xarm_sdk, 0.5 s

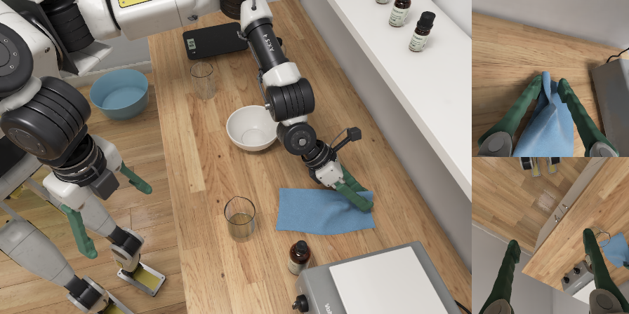R 433 17 274, 0 0 -100, 0 100 0, 124. L 773 415 30, 71 13 -69, 47 -82 33, 30. Camera 792 -105 828, -36 48 -80, 85 53 -6
right.set_servo_cartesian([433.3, 17.0, 274.1, -180.0, 0.0, 180.0])
right.set_gripper_position(850)
left.set_servo_cartesian([772.8, 414.9, 30.5, 154.6, -40.0, 46.5])
left.set_gripper_position(204)

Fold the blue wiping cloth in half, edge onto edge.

right.set_servo_cartesian([433.2, 17.2, 274.1, -180.0, 0.0, 180.0])
left.set_servo_cartesian([767.8, 414.4, 55.4, 154.6, -40.0, 46.5])
left.set_gripper_position(205)
